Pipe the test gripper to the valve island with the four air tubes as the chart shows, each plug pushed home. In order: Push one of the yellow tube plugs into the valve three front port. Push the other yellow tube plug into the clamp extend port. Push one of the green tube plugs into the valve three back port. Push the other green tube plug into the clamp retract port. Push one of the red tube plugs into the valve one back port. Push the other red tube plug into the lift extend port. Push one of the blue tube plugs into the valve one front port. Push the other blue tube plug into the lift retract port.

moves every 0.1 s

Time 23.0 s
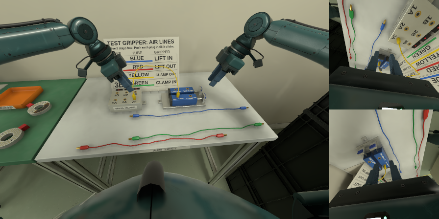C545 R550573360464593503492501400029e610530296 L466573351535593511471499596029e394524290 E496545

R533504486499497481500 L505504481495503518500
R533507485499497482500 L504508480495503518500
R534509484499497482500e508493490 L503510480496503517500
R534509484500497482500 L503509479496503517500
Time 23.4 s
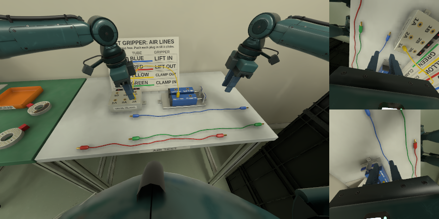C545 R565576353490600502497502400029e613527292 L468576343509599504476498597029e402518294 E496545

R534508485500497482500 L502508479496503518500
R535508485499498482500 L503508479496503518500e525487509
R534508485499498482500 L503509480495502518500e527488509
R534507484500497481500 L502508480495502518500e528491509
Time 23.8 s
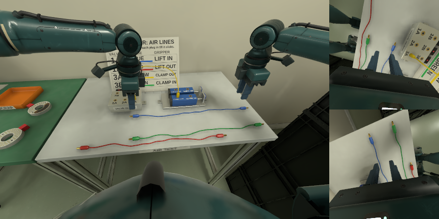C545 R580580347517598502501502400029e617527288 L469580334482598498480499598029e413513297 E496545

R533508484500497482500 L502508480496503517500e528493508
R533509485499497482500 L503509480496503517500
R530514485499497483500 L502514480496503516500
R526520485500497484500 L502521480496502516500
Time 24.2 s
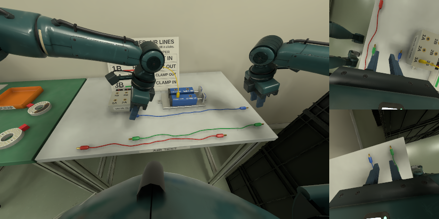C545 R593585340542591503507500400029e620528283 L470585325458591494484500599029e425511301 E496545

R522526485501497485500 L502527481497502515500
R519530486501497486500 L502530483498502514500
R516530487501497487500 L501530485498502512500
R513526489501497489500e500506501 L501527487498501510500
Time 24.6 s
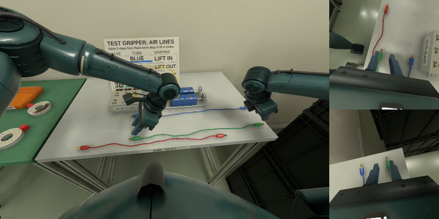C545 R601597334559580507511500401029e622533281 L471597318441580492487500599029e437518305 E496545

R509519493501498493500 L500519490499501507500
R505512496500499496500 L500511494500501504500
R502506497 L500505497500500502500
R501501499500500499500
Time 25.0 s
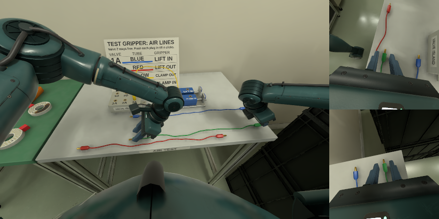C545 R604602332564577508513500401029e622535282 L471602316436576492488499599029e442522307 E496545

L500501500
hold
hold
hold
R499503500 L500502501
